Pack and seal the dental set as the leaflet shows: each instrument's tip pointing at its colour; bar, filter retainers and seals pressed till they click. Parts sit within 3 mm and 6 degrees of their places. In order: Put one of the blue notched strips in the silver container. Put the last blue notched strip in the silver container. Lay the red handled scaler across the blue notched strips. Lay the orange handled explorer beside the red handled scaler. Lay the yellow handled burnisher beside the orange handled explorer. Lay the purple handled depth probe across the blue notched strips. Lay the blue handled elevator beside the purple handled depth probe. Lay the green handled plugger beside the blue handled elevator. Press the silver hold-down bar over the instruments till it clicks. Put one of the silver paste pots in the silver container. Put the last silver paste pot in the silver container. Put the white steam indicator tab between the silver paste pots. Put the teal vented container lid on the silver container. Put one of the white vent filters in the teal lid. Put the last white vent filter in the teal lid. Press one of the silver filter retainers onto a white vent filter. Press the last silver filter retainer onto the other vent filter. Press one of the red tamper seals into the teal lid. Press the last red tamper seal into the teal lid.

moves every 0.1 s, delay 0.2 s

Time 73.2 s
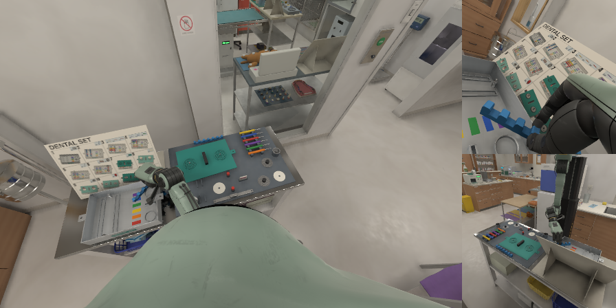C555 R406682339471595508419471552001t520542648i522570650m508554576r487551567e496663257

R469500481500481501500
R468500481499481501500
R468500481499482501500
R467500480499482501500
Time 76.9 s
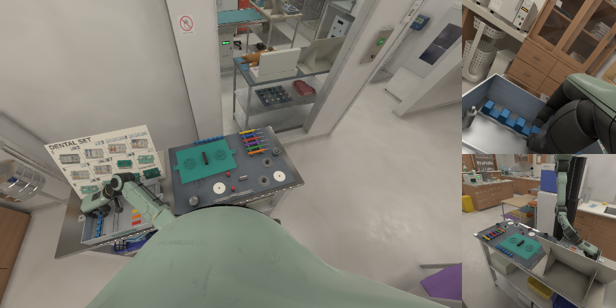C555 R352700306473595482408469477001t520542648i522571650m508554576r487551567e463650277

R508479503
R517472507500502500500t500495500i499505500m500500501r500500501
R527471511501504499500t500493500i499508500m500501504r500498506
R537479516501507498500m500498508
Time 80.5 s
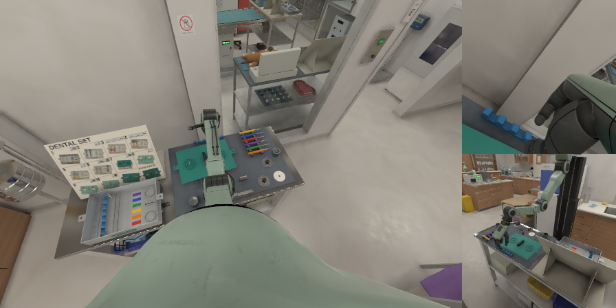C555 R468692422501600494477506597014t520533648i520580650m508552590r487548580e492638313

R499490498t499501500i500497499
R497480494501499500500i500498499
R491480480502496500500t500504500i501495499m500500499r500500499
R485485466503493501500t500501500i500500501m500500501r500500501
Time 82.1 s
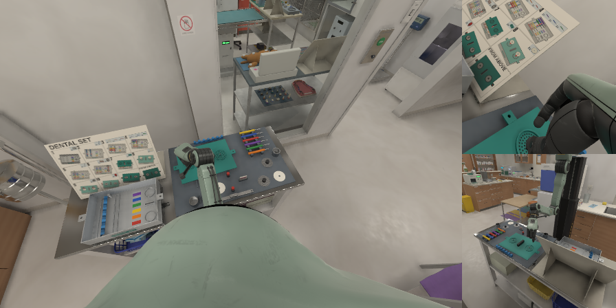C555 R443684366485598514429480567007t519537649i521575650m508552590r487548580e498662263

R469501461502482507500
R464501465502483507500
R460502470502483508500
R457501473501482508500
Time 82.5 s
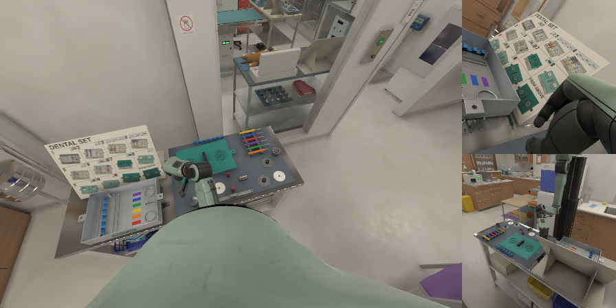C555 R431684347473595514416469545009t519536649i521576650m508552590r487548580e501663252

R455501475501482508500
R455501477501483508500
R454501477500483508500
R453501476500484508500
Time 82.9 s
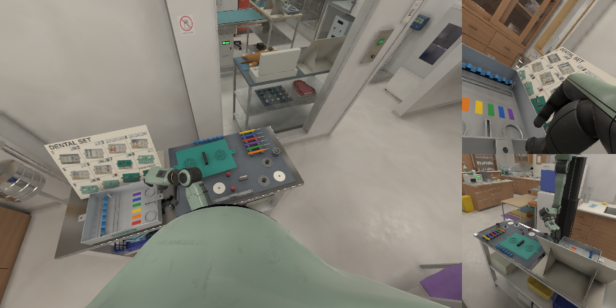C555 R412684334460591509411459521009t519536649i521576650m508552590r487548580e500663253

R453501476499484508500
R453501476499484507500
R453502477499485507500
R453504477498487507500
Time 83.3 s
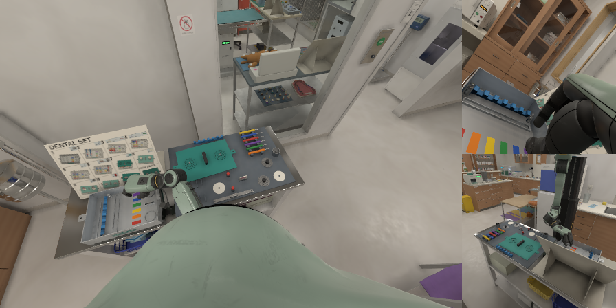C555 R391684323450586498414450499008t519536649i521576650m508552590r487548580e494662260

R456509480498489506500
R460515482499491504500
R469519487499495503500
R479519492
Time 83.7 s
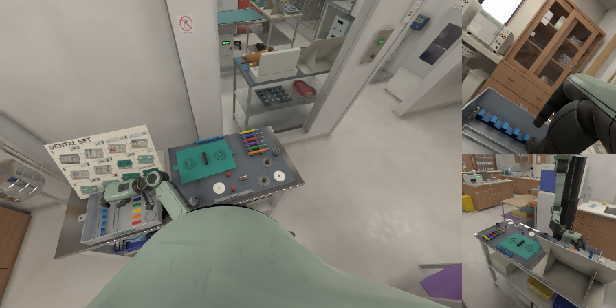C555 R371686313444581486420442482008t519536649i521576650m508552590r487548580e484659268

R489513496
hold
hold
hold
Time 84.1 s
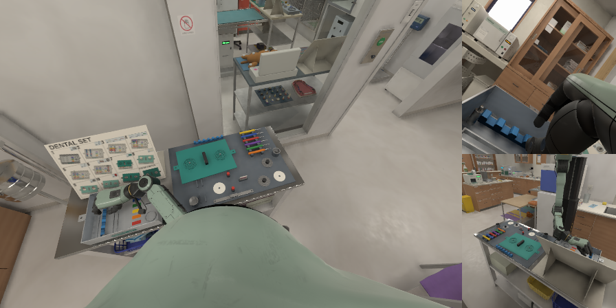C555 R361693308443580482423440479008t519536649i521576650m508552590r487548580e478657271

R496507500
R492514499501499499500
R491514499
R493510499500500500500
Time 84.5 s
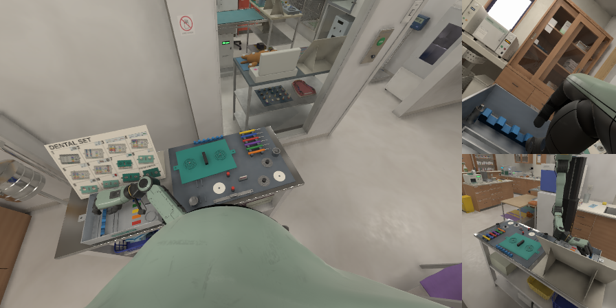C555 R360695308442580482423440479008t519536649i521576650m508552590r487548580e477657271

hold
R500502499
hold
hold
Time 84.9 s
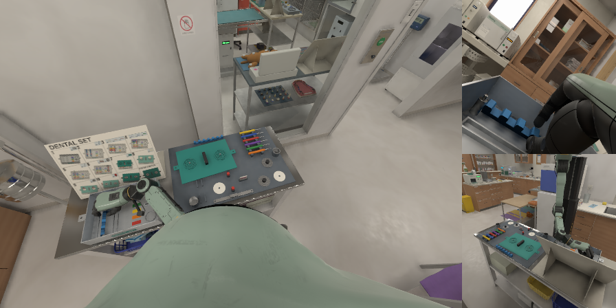C555 R357699308443580482423440479007t519538648i521576650m508552590r487548580e474656273

Rt500499501i500498500
Rt500503501i500495500
Ri501495500
Rt500504500i501495500
Rt501503499i501495499m500500499r500500499
Rt501508497i501491497m500500496r500500497
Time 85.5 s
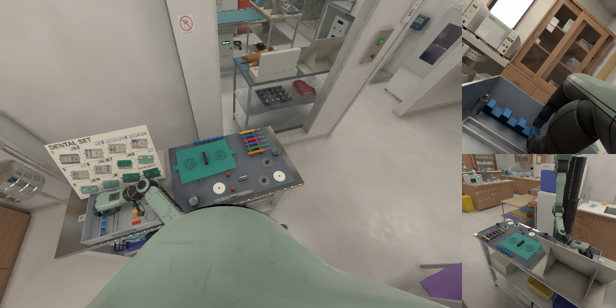C555 R357699308443580482423440478002t519541649i521572650m508552590r487548580e474656273

R500500500t501512496i502487495r500500496
R499497500500500498500t501512496m500500496
R497494500500500495500t501513496i502486495m500500496r500500497
R494492498502500491500i502487496m500500496r500500497
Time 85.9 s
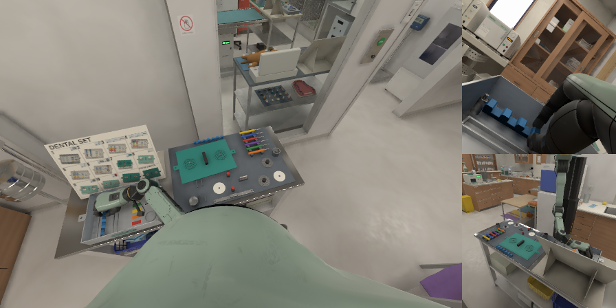C555 R357699308443581482422441479000t520543648i521570650m508553586r487549577e474656273

R492492496504500487500m500500496r500500497
R491494496505501485500m500500496r500500497
R490496496505501485500m500500496r500501497
R490497497504501486500
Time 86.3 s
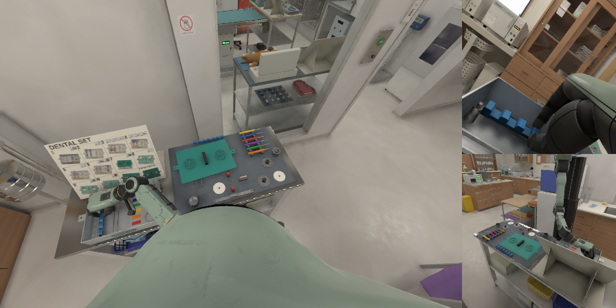C555 R355697307457589486414455477000t519542648i521570650m508553582r487549573e471655273

R492498497504501487500t502514496m500500497r500501497
R495499498503500492500
Rm500501498r500501497
hold
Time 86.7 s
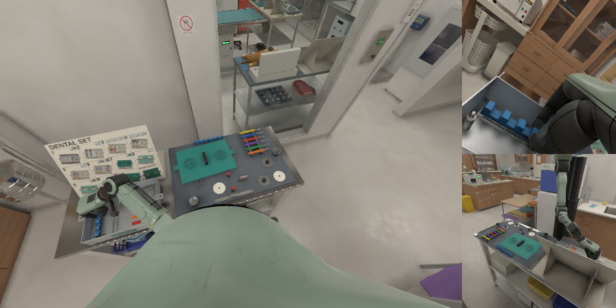C555 R352697306476597492406475476000t519542648i521570650m508553578r487550570e464652274

hold
hold
R501500500499503501500
R501501500498505502500
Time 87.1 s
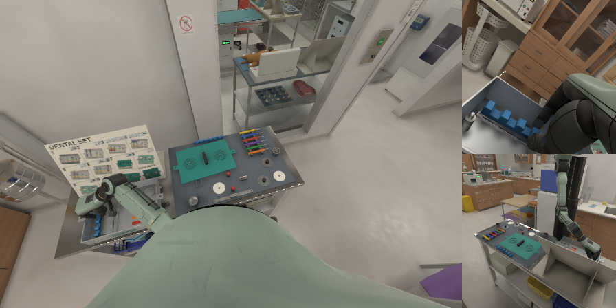C555 R352697306477597492406476475000t519543648i521570650m508554576r487551568e463651274

R501501500498504501500
R501502500
R500503499
R500504500
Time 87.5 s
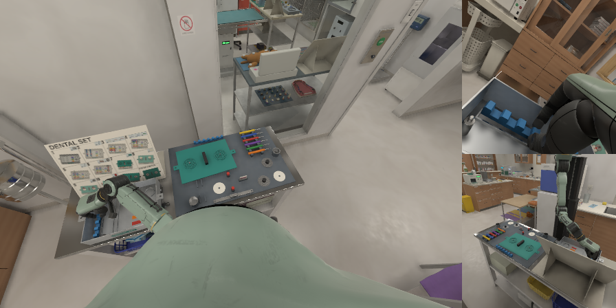C555 R352697306475596491405474481000t519543648i521570650m508554576r487551567e465653273

R501502501
R502501502
R501502501
R500503500501500501500
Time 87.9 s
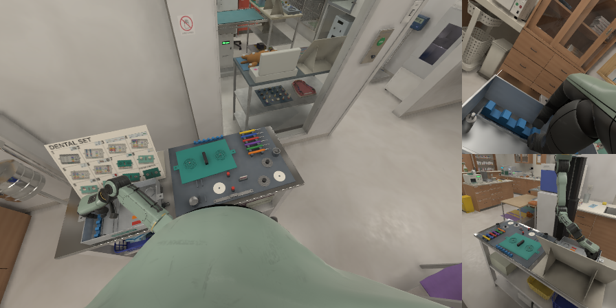C555 R352698306475596491405474481000t519543648i521570650m508554576r487551567e465653273

R500503499
R501502499501500500500
R501501500501500500500t503513496m500500499r500501500
hold
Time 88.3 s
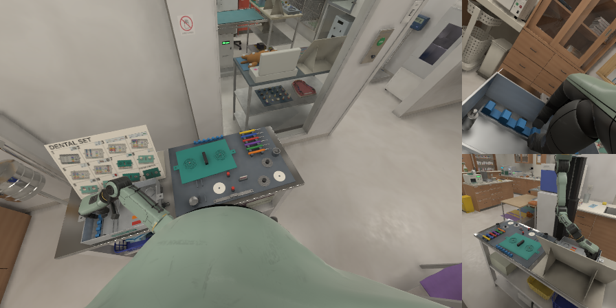C555 R352699306474596492406473481000t519543648i521570650m508554576r487551567e465653273

hold
Rt502510497i501490497
Rt501503499i501497499
Rt500499500i500501500
hold
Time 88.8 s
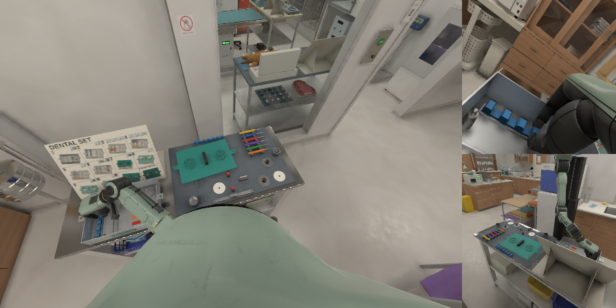C555 R352699306474596493406473481000t519543648i521570650m508554575r487551567e466653272

R500500500t500499500
Rt500499500i500500499
Rt500496500i499502500
Rt500496500i499504500
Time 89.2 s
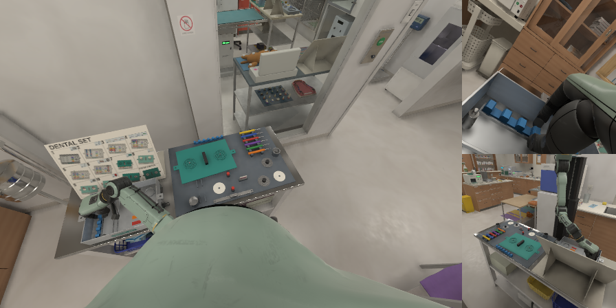C555 R352700306474596493406473481002t519542648i521573650m508554575r487551567e466653272

Ri499504500
Ri500502500
hold
R501498500
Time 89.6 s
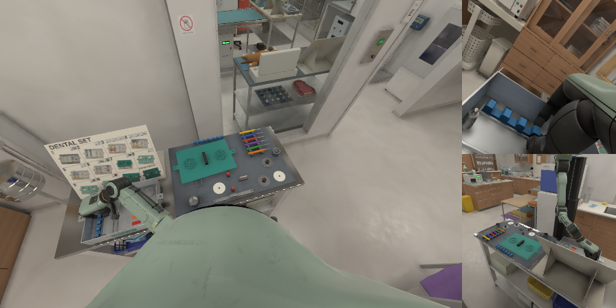C555 R352700306474596493406473481008t519538648i521576650m508554575r487551567e466653272

R501496500i500499500
R503488501
R507479503
R516473507500502500500t500499500m500501504r500498504
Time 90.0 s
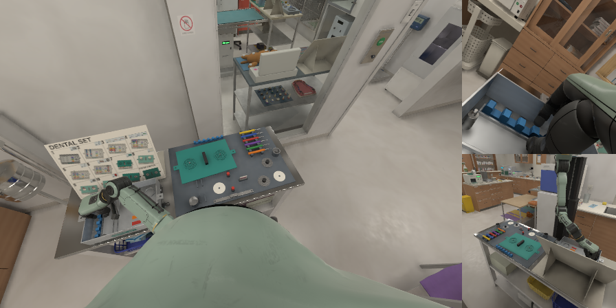C555 R352699306474596493406473481009t519538648i521577650m508554575r487551567e466653272

R526472511500504499500m500499505r500497507
R537480517500507498500m500498510r500497508
R544489521500510497500m500499505r500499507
R546496523500512497500r500500505
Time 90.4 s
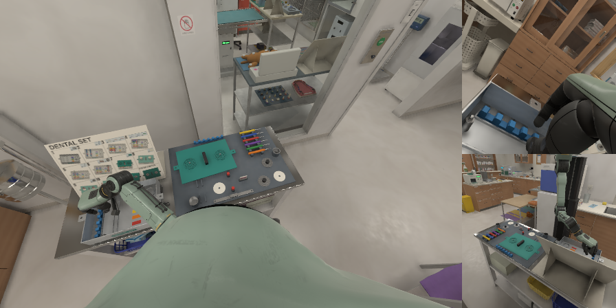C555 R359688309474596494405474484009t519537648i521576650m508554578r487549571e470655271

R546499524500513497500m500500503
R547501524500513496500m500500503r500500502
R547501524500514496500
R547501524500514496500m500500503
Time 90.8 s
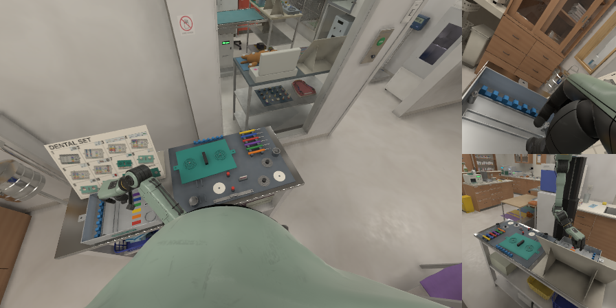C555 R379685319477597499403477501009t519537648i521576650m508553584r487548578e482659267

R547501523500514496500
R547501524499515496500
R546501524499516496500m499500502
R546501525499516496500
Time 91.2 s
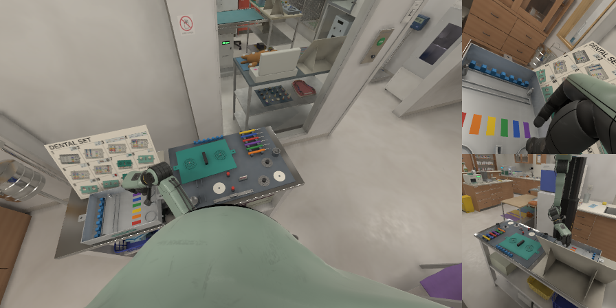C555 R400685330482598503404481521008t519537648i521576650m508552588r487548579e491662262

R546501526499515496500
R544500529499515496500
R541500533499516496500
R536500538499516496500
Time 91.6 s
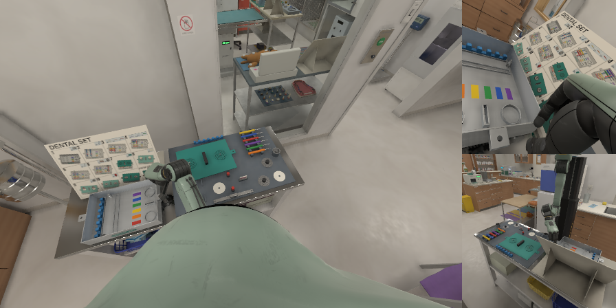C555 R421685341487599505411486544008t519537648i521576650m508552590r487548579e496663259

R532501542498516496500
R528501545498516496500
R524500548499516496500
R522500549499516497500
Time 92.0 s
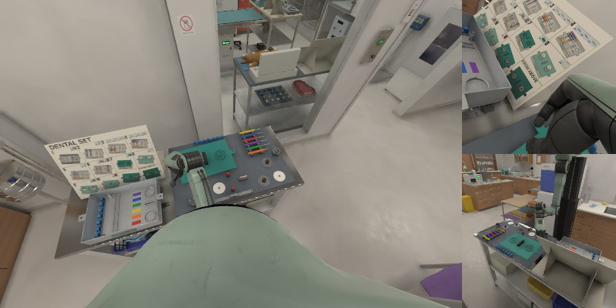C555 R436685355492600505422491562008t519537648i521576650m507552590r487548579e496662264

R522500550498515497500
R522500550498515497500
R522500550499515498500
R521500549499514498500
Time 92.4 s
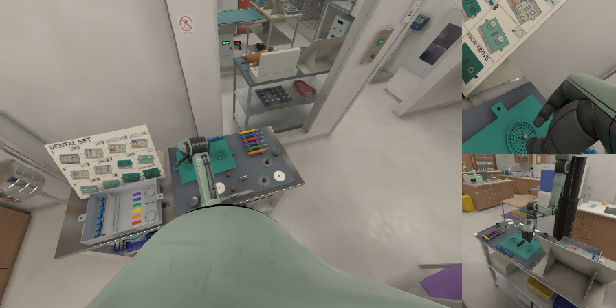C555 R447685375497600502438496579008t519537648i521576650m507552590r487548579e494658278

R521499549499514498500
R522500549499513498500
R522502549499512498500
R520506547499511499500
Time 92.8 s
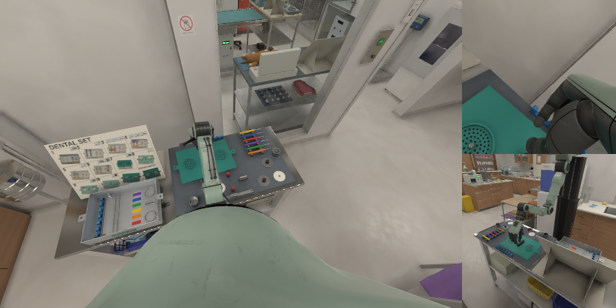C555 R458685400500600498459502591008t519537648i521576650m507552590r487548579e492651294

R518510541499510499500
R512517527500506499500
R506520514
R503514504
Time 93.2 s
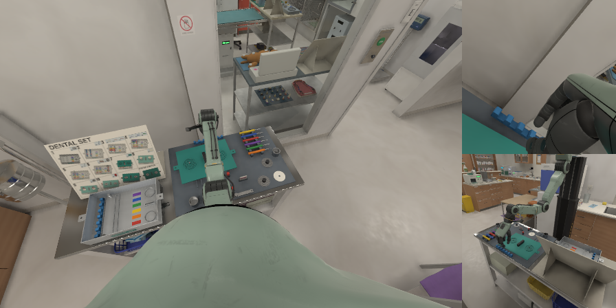C555 R467688419501600494475506597008t519537648i521576650m507552590r487548579e492640310

hold
R500501500
hold
R500502500t501498500i500502500
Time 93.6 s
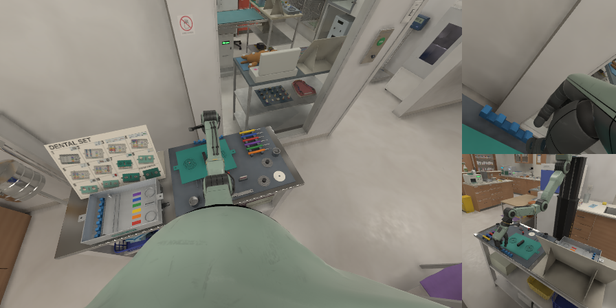C555 R469693423502600495477506597008t519537648i521576650m507552590r487548579e493639313

R500508500t501496501i500504500
R500513499i499503500
R500513499t500498500
R500511500
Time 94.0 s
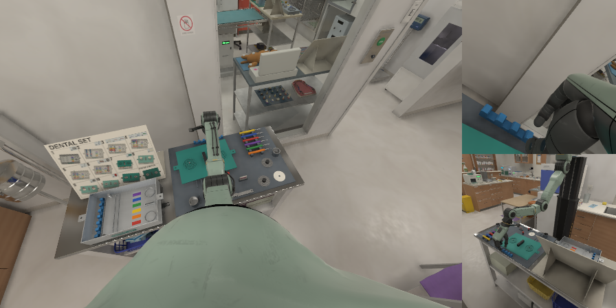C555 R469695423502600495477505597011t519535649i521577650m507552590r487548579e492639313

R500506500i500501500
hold
hold
Rt500499500
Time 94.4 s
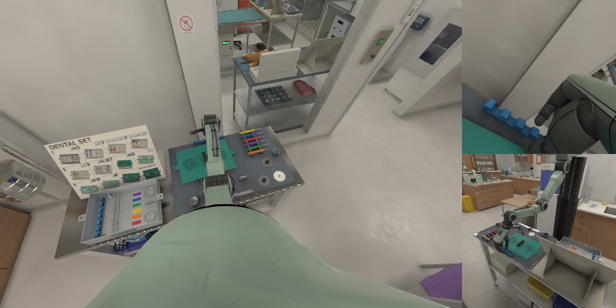C555 R469699423502600495477505597014t520533649i520579650m507552590r487548579e492639313

hold
Rt500501500i500498500
Rt500505500i500495500
R500502500t500508500i500495500
Rt500510500i500494500
Rt500505500i501494500
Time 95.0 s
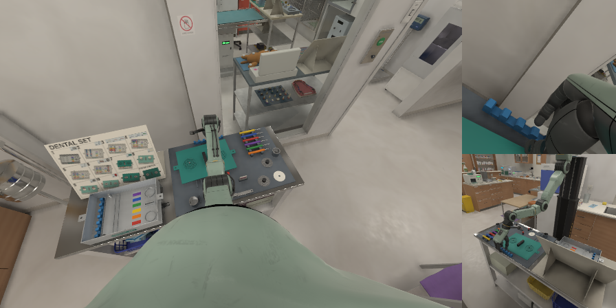C555 R469699423502600495477505597012t519533648i521578650m507552590r487548579e492639313

Rt500504500i501495500
Rt500502499i500496499m500500499
Rt501508497i501493497m501500497r500500498
Rt501513496i502488496m501499496r500500496
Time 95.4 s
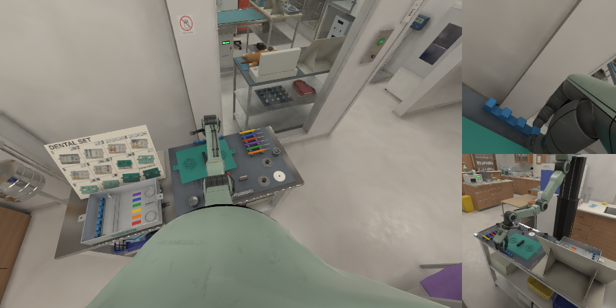C555 R469700423502600495477505597002t519540649i521571651m507552590r487548579e493639312

Ri502488496m500500496
R500497500t501512496i502488496m500500496r500500496
R500488500t502512496i502487495m500500496r500500497
R499477499m500500496r500500497
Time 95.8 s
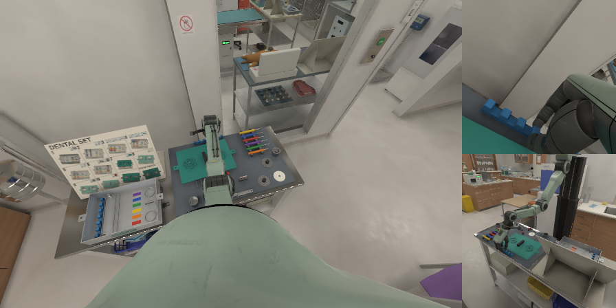C555 R469700423502600495477505597000t519543648i522571650m508552586r487548576e492639312

R498466493500499500500i502487496m500500496r500501497
R495461483500496500500
R491472469500492501500m500500496r500501497
R487487456501489501500
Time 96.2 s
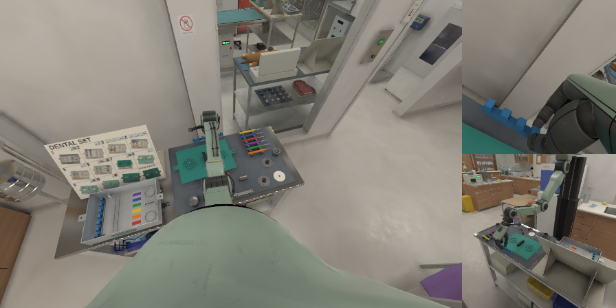C555 R468690422502600496476505597000t520543648i522570650m508552581r487549572e492640311

R485497449501487501500m500501497r500501497
R484500446500486501500
R484501446500485501500
R485501447500484501500m500501499r500502499
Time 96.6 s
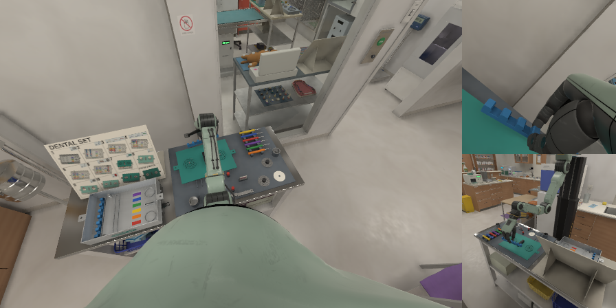C555 R463682404501600499462502592000t520543648i522570650m508553578r487550569e493649298

R485502447500483501500
R485502447500483501500
R484501446500483502500
R484501446500483502500
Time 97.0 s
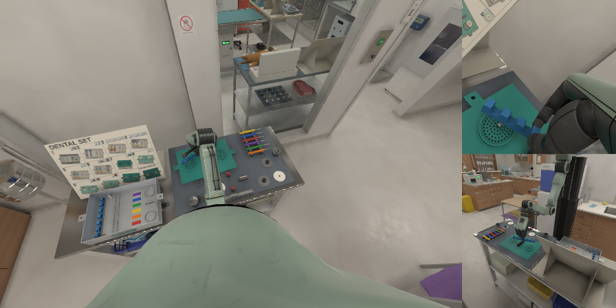C555 R456682381500600501441499581000t520543648i522570650m508554576r487552567e495657281

R484501447500482502500
R482501448500482502500
R476501451499482502500
R468501455499482502500
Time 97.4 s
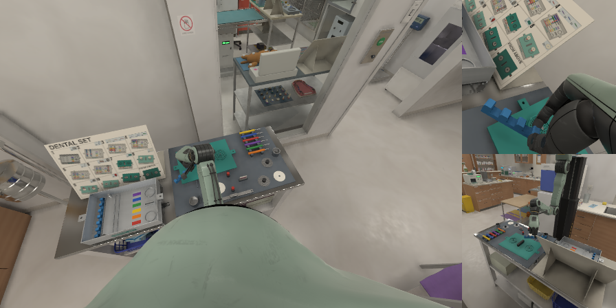C555 R449682357498600503422496563000t520543648i522570650m508554576r487552567e498662265

R461501463499482502500
R455501470500482503500
R451500475500483503500
R449500479499483503500
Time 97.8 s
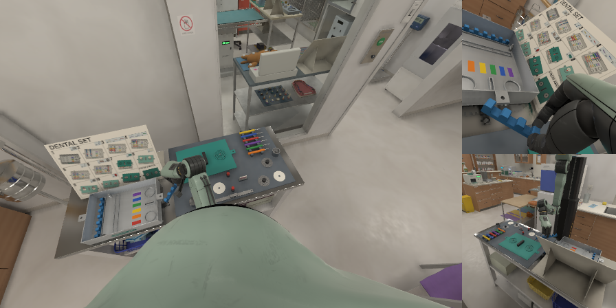C555 R436682338495600503408494540000t520543648i522570650m508554576r487552567e498663257

R448500481499483503500
R448500481499483503500
R448500481499484503500
R448500481500484503500
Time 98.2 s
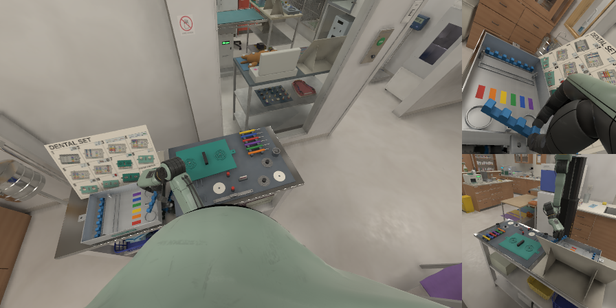C555 R414682328491600502402491515000t520543648i522570650m508554576r487552567e493662262

R448500480500485503500
R448500480499486503500
R448502481499487503500
R449505482499489503500
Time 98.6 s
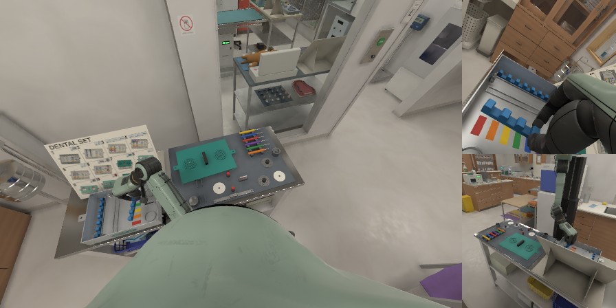C555 R391682320488599499401488491000t520543648i522570650m508554576r487552567e482659269

R460516485499493502500
R474528490
R486530494
R494524497
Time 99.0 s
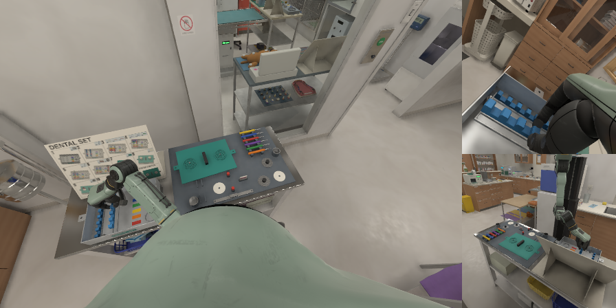C555 R370686312487599495404486475000t520543648i522570650m508554576r487552567e470654274

R498514499
hold
R500501500
hold
